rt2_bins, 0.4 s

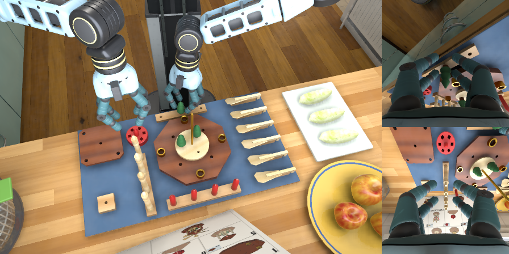R 531 -118 196, 24 4 -97, -17 98 0, 29, tips 19 -23 131, 19 23 131, -19 23 131, -19 -23 131. L 393 11 41, 18 -10 -98, 47 88 0, 23, tips 19 19 131, 19 -20 131, -19 -21 131, -19 20 131. Base. Camera 886 -4 738, -51 4 -86, 8 100 0

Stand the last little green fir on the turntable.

0 128 128 128 128 128 128 188 128 128 128 128 128 128 128 128 128 128 128 128 128 128 128 128 128 128 240 128 123 128 128 133 128 128 131 128 128 124 128 128 128 128
